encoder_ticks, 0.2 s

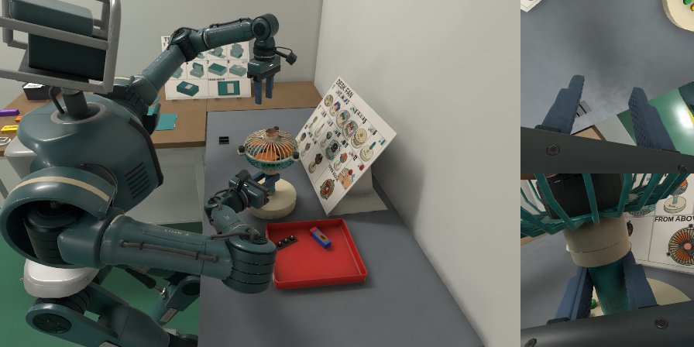R joints 82 13 -118 114 -32 -65 -64, 443 126 100, 73 69 0, 69 -73 0, 29. L joints 124 59 -103 94 108 -106 -7, 442 338 252, 0 1 -100, -66 -75 0, 46. Torso joints 304. Base. Camera 332 -642 673, 8 80 -59, 100 -10 1
2979,2201,705,3340,1683,1305,1319,29,3462,2724,876,3117,3281,843,1973,46,304,0,0,2048

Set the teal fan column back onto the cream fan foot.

2952,2160,720,3333,1727,1202,1276,0,3461,2726,876,3118,3280,845,1973,46,305,0,0,2048
